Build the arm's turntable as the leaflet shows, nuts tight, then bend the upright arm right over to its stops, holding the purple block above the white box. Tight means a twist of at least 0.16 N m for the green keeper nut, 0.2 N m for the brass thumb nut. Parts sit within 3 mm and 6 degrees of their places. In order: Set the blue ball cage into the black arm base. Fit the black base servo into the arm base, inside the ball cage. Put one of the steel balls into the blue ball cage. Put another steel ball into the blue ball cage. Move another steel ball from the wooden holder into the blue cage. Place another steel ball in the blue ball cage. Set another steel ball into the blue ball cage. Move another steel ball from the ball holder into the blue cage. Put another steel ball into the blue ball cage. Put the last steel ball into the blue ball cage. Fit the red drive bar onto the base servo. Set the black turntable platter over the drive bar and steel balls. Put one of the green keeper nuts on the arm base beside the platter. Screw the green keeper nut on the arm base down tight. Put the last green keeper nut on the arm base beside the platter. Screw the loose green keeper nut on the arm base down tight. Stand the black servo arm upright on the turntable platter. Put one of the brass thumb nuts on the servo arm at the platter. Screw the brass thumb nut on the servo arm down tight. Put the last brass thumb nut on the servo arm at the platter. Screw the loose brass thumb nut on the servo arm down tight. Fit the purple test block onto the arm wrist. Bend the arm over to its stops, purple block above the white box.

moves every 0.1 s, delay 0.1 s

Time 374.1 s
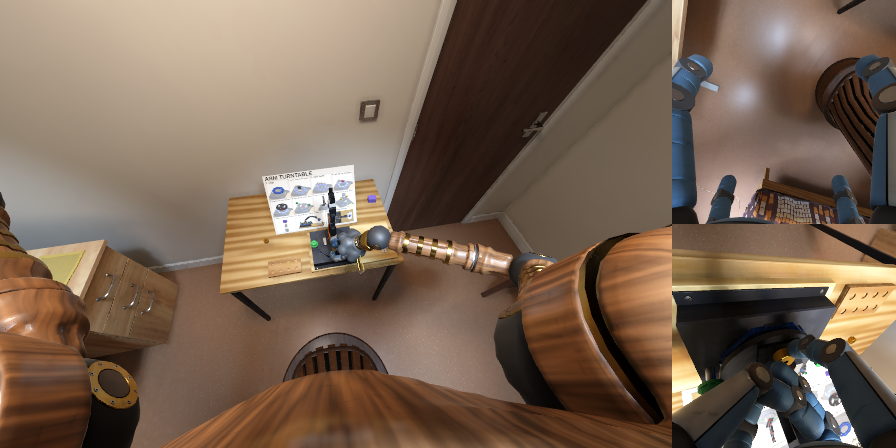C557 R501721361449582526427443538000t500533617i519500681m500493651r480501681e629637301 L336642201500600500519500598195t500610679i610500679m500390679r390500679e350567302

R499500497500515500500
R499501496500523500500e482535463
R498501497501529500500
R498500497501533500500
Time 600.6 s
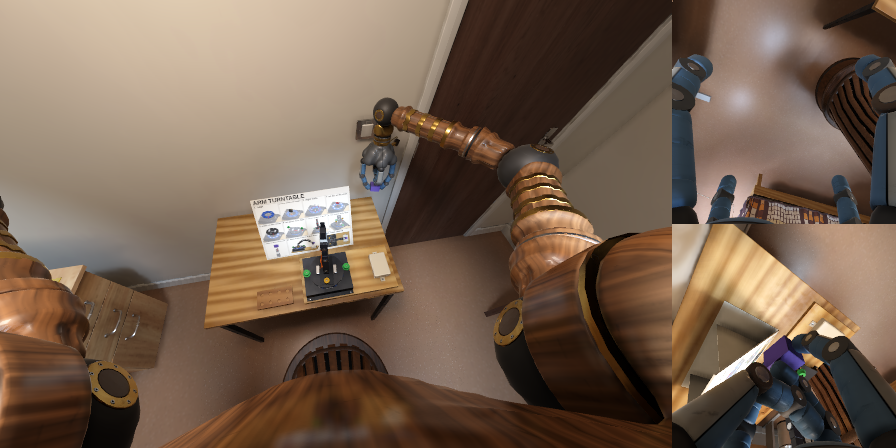C557 R541667408501598481503481402000t500533617i527500684m500494652r474499684e613589346 L336641200500600500519500598195t500610679i610500679m500390679r390500679e350567301

R487449480499499501500e501479504
R485450477e500479504
R484455475498499500500e499471505
R482461473498499500500e497466506
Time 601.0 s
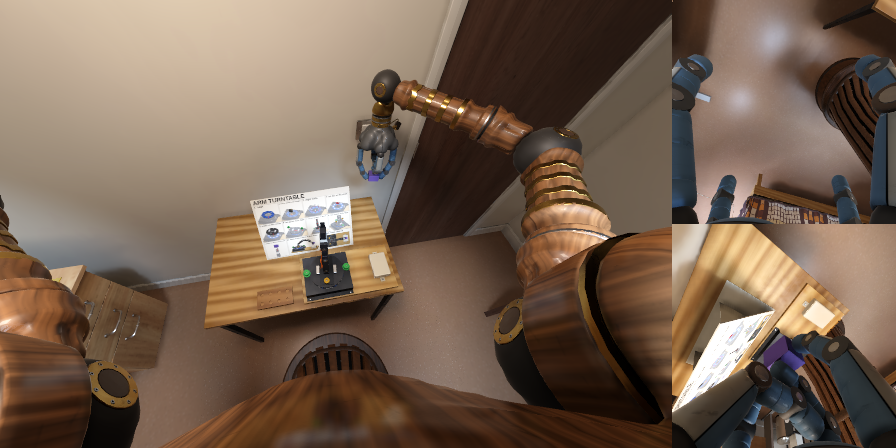C557 R535645400500598481504481402000t500533617i527500684m500494652r474499684e615579346 L336642200500600500519500598195t500610679i610500679m500390679r390500679e350567301

R479468469e497474504
R476472466e493485505
R476480464499499501500e492492505
R475486463
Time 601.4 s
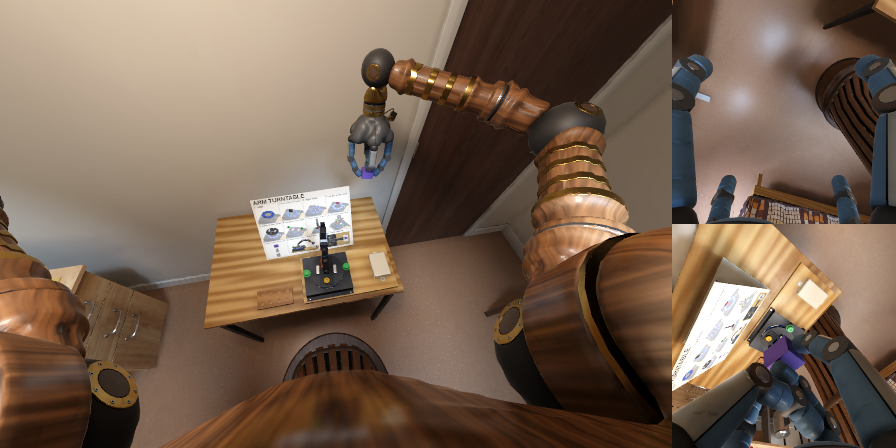C557 R526630387501598480504480402000t500533617i527500684m500494652r474499684e615567348 L336641200500600500519500598195t500610679i610500679m500390679r390500679e350567301

R471490459499499501500
R467494453
R465497450498499500500e478500511
R465497450499498500500e476498511
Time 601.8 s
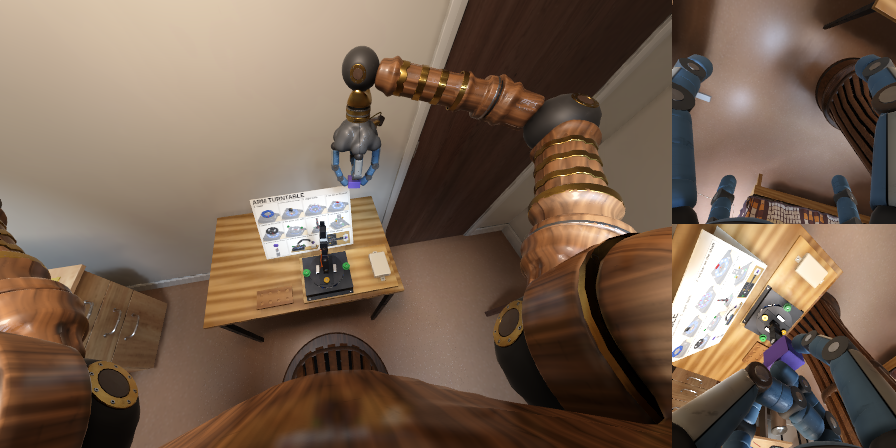C557 R511625367501598480506480402000t500533617i527500684m500494652r474499684e609565351 L336640200500600500519500598195t500610679i610500679m500390679r390500679e350566301

R466499450e474501512
R467503451499499501500e472504511
R473507459e473506510
R479509469499499501500
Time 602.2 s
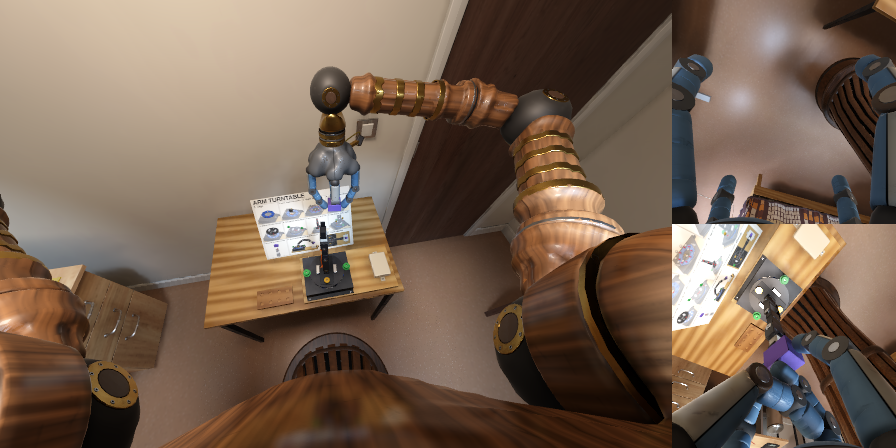C557 R497627346502598480508480402000t500533617i527500684m500494652r474499684e598567356 L336642200500600500519500598195t500610679i610500679m500390679r390500679e351567301

R489516482
R497516493
R501512498
hold
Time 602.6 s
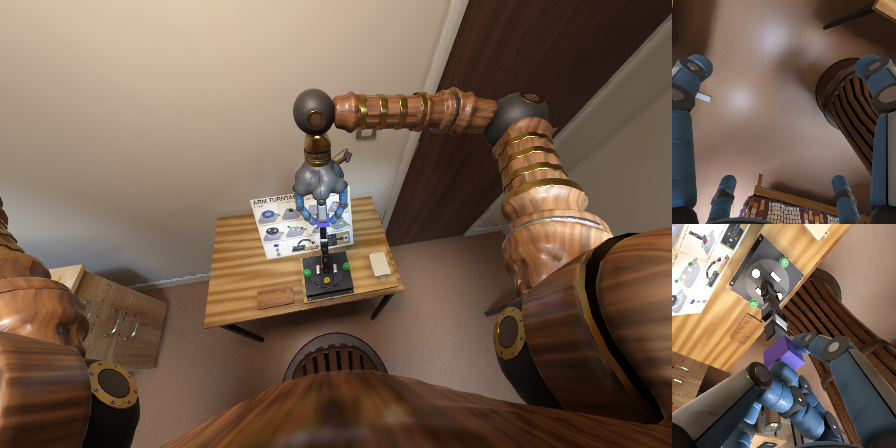C557 R492633339502598479509479403000t500533617i527500684m500494652r474499684e595570357 L336641200500600500519500598195t500610679i610500679m500390679r390500679e351566302

hold
hold
hold
R502500499500501502500
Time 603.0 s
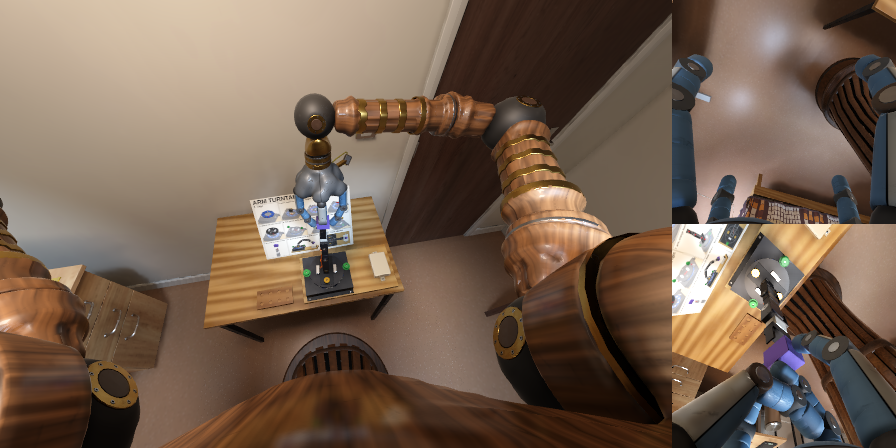C557 R492633340502598479509479403000t500533617i527500684m500494652r474499684e595570357 L336641200500600500519500598195t500610679i610500679m500390679r390500679e350566301

R502501498501502504500
R502502497501502504500
R502502497501502504500
R501503498
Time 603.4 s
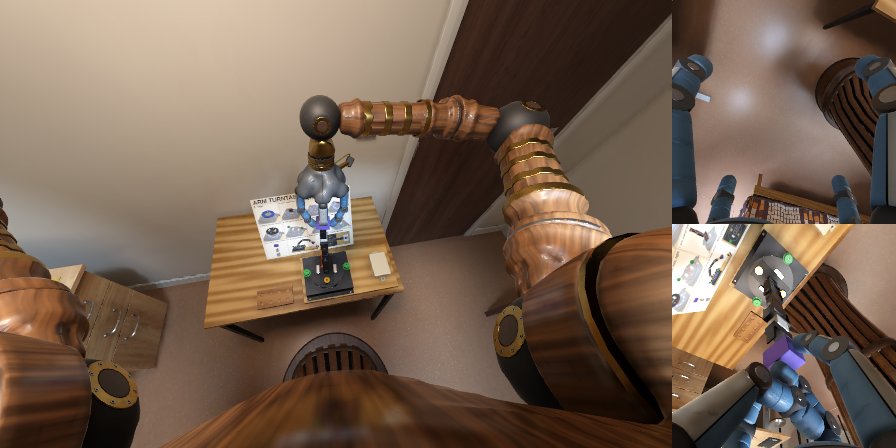C557 R492634339496598480508481402000t500533617i527500684m500494652r473499684e599573355 L336641200500600500519500598195t500610679i610500679m500390679r390500679e350566301

R501504499
R501505499
R501505499
R502505499
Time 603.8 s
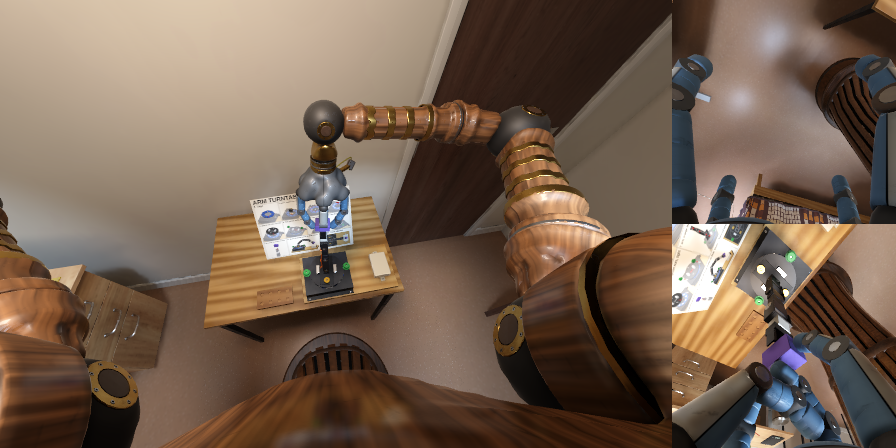C557 R492635339495598481507481402000t500533617i528500685m500494652r472499685e599574355 L336641200500600500519500598195t500610679i610500679m500390679r390500679e350566301

R502505499
R502504499e499499500
R502504499
R501505499
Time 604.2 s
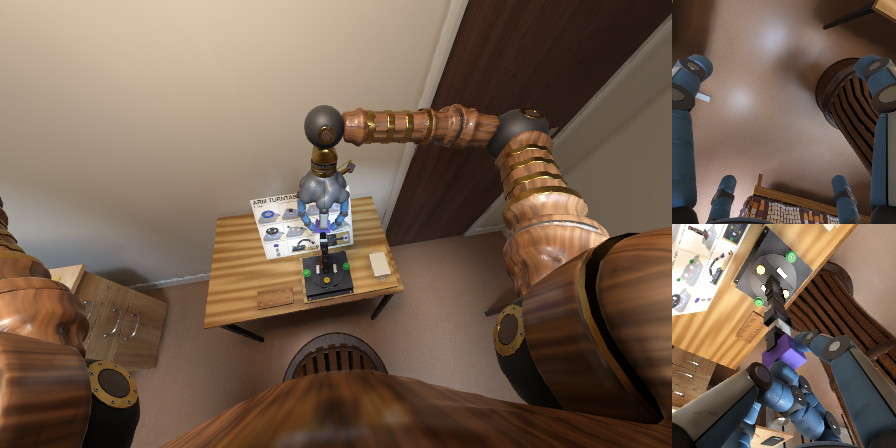C557 R492638339495598481507481402000t500533617i529500685m500494652r471499685e599576355 L336641200500600500519500598195t500610679i610500679m500390679r390500679e350567301

R501505499
R501504499
R502505499
R502506499
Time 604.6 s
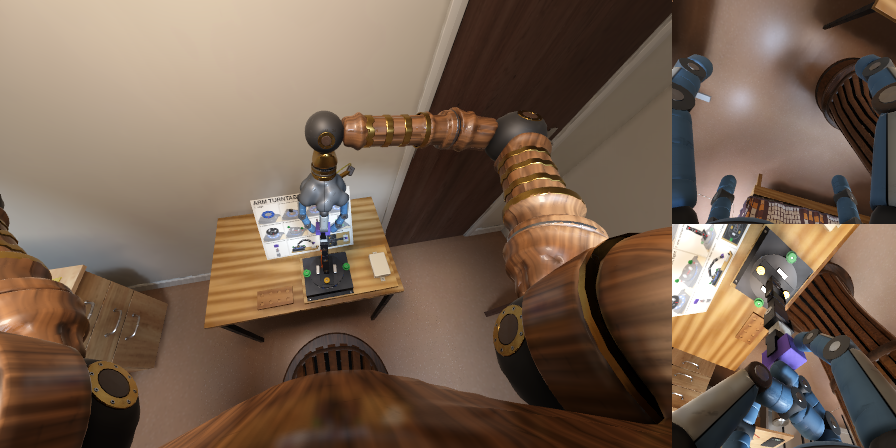C557 R492641339495598481507481402000t500533617i529500685m500494652r470499685e599577355 L336641200500600500519500598195t500610679i610500679m500390679r390500679e351567301

R502507499t500501502
R501508499
R501508499
R502507498t500501503i491499497
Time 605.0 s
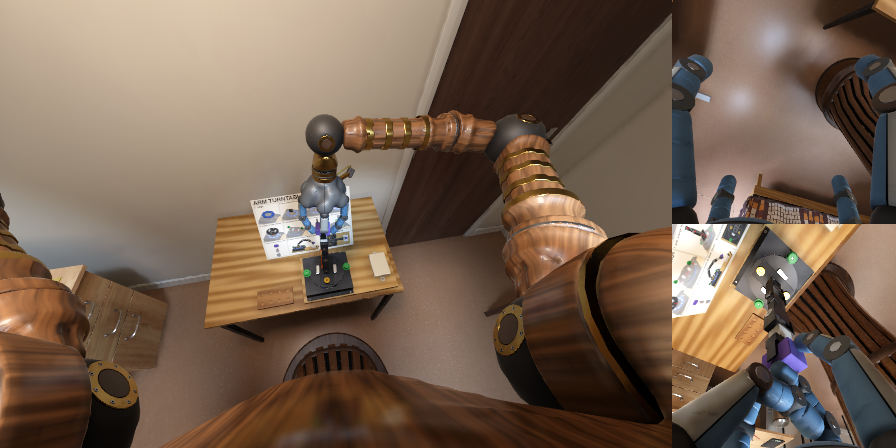C557 R492643339495598481507481402000t500533617i529501684m500493650r470499685e599578355 L336642201500600500519500598195t500610679i610500679m500390679r390500679e351567302

R502509498t500501504
R502510499r511500496
R501511499
R501499500t500501506
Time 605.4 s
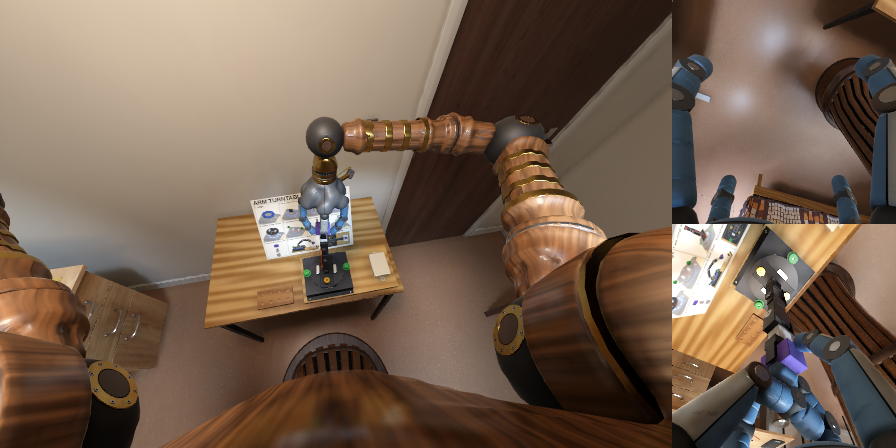C557 R492644340495598481507482402000t500533616i529500684m500492647r470498685e599579355 L336642201500600500519499598195t500610679i610500679m500390679r390500679e351567302

hold
R501501499t500501502m500493495
Rr510500496
hold
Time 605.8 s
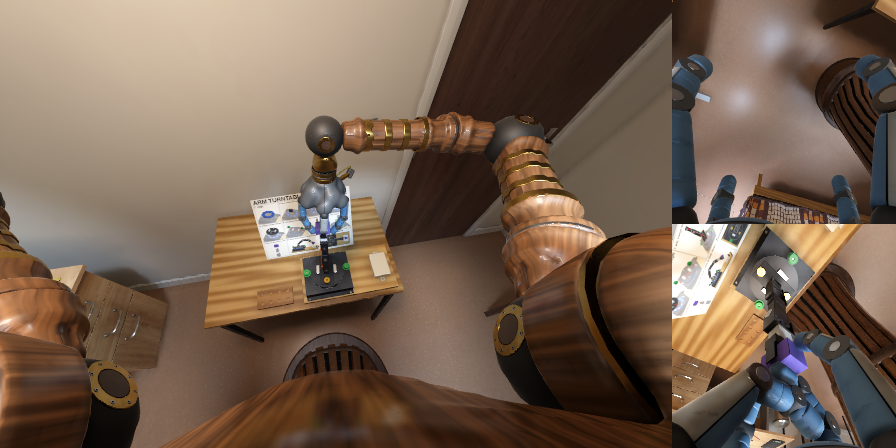C557 R492643339495598481507481402000t500533617i530500685m500492648r470499685e599579354 L336641200500600500519500598195t500610679i610500679m500390679r390500679e351567301

Rt500501503m500493496
R502499499
R502495499
R502492499
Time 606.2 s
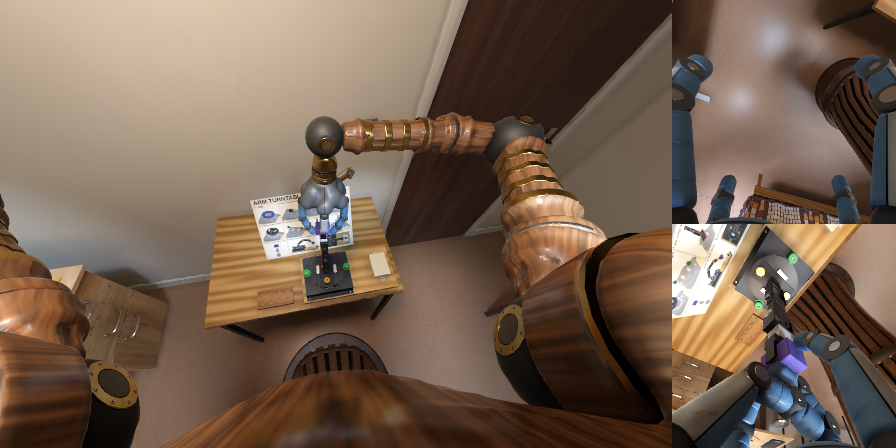C557 R492643339495598481507481402000t500533616i530500685m500492649r470498685e599579355 L336641200500600500519500598195t500610679i610500679m500390679r390500679e351567302

Rt500501506
R501495498
R501497498t500501502
hold
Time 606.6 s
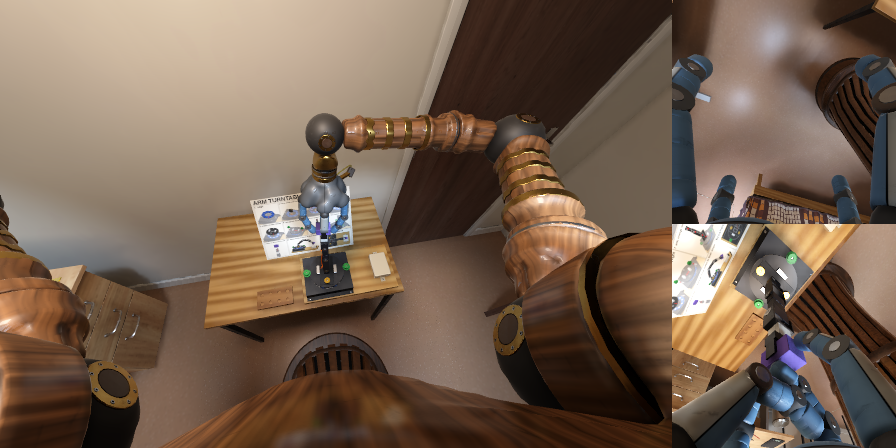C557 R492641339495598481507481402000t500533617i530499685m500493651r470498685e599578354 L336641200500600500519500598195t500610679i610500679m500390679r390500679e350567301

Ri505500499r493501500
Rt500501503i507500500
Rt500501504r493502500
Ri505500499r494501499
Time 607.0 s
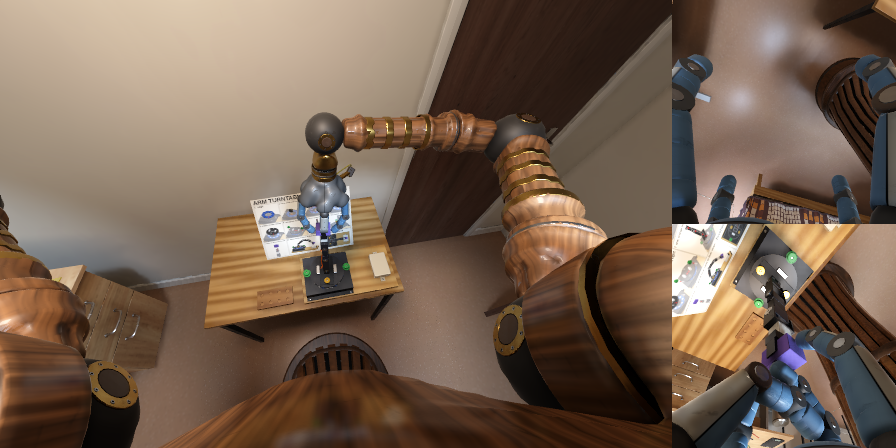C557 R492641339495598481507481402000t500533617i534499685m500493651r465499685e599578355 L336641200500600500519500598195t500610679i610500679m500390679r390500679e350567301

Rt500501505i506500499r494500499
Ri506500499r494500499
Ri504500499r497500499
Rt500501502i501500498r499500498
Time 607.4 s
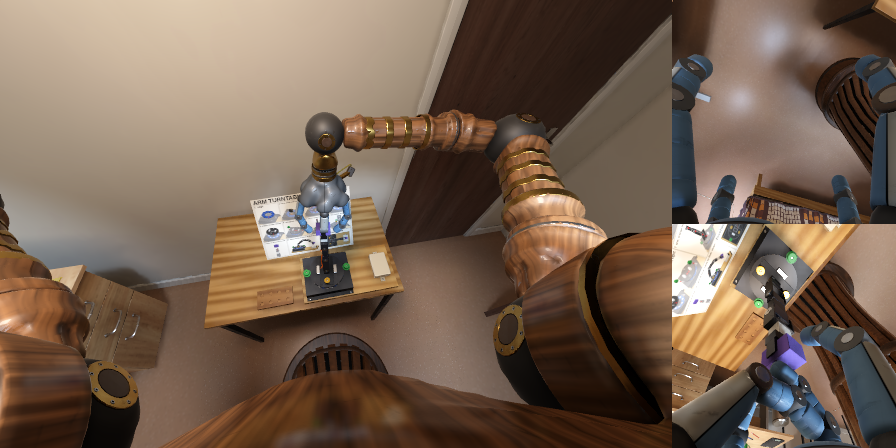C557 R492641339495598481507481402000t500533617i541499683m500493651r459499683e599578355 L336641200500600500519500598195t500610679i610500679m500390679r390500679e351567301

Rr501500498
Ri498501498r502500498
Rt500501503i497501497r503501497
Rt500501504
hold
R502498499t500501505
R502493499
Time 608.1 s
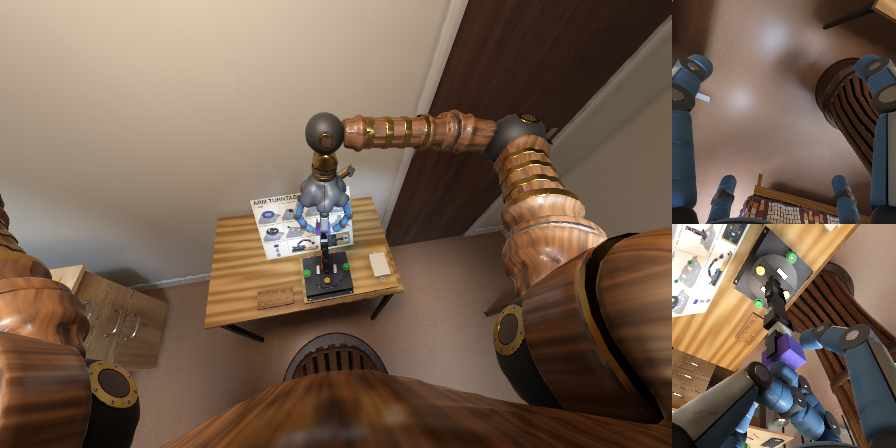C557 R492641339495598481507481402000t500533616i537500679m500493651r462500679e599578355 L336641200500600500519500598195t500610679i610500679m500390679r390500679e351567301

R501487499
R501479499t500501503
R501474499500502500500t500501502e499483502
R501475499501508498500
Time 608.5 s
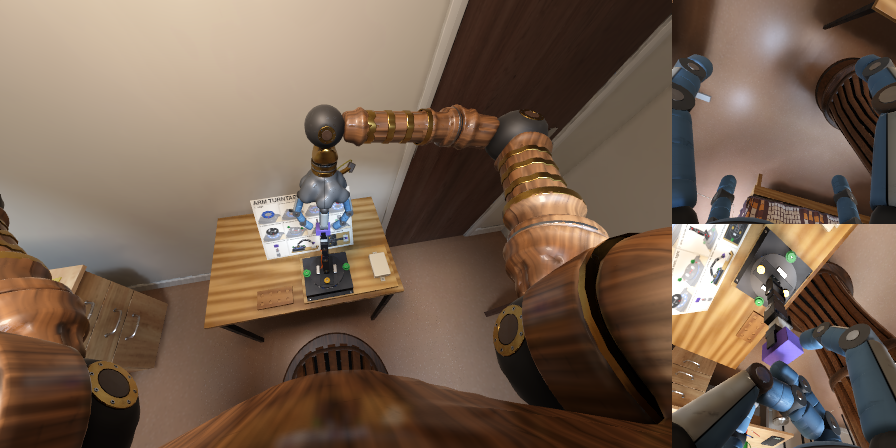C557 R492636339495598481507481402000t500533617i537500679m500493651r462500679e599575355 L336641200500600500519500598195t500610679i610500679m500390679r390500679e350567301

R501480498501517496500t500501503
R501488498502527495500t500501504
R501494498503535494500e497481502
R501500498503539493500t500501505e495482503
